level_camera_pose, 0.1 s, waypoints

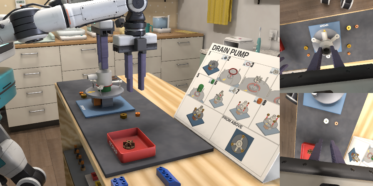R -15 269 860, 0 100 0, 89 0 46, 29. L -138 235 1034, 0 100 0, -38 0 92, 31. Camera 416, 0 32 95, 100 0 0
R496567465500600500589500546029 L466559508500600500462500592031

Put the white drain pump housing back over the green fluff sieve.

R496567465500600500589500545029 L466561508500600500460500592024
